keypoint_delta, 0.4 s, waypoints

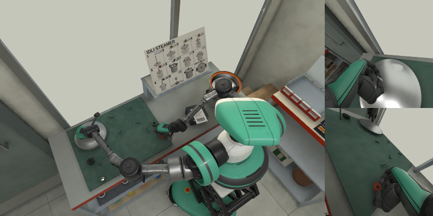R -7 1244 572, -5 99 -11, -88 0 48, 11, tips 17 28 106, 18 65 107, 6 44 66, -10 42 58, -22 41 53. L -472 1198 573, 4 98 17, 97 1 -24, 0, tips 18 -35 106, 21 -52 108, 6 -44 65, -9 -41 58, -21 -40 52. Base. Camera 1252, 0 84 54, 100 0 0

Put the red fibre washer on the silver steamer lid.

R501495499495499502503499498t500501500i500499499m500500501r500500501l500500501 L500492499501499501501499501t501493496i500508495m500499498r499499499l500499499
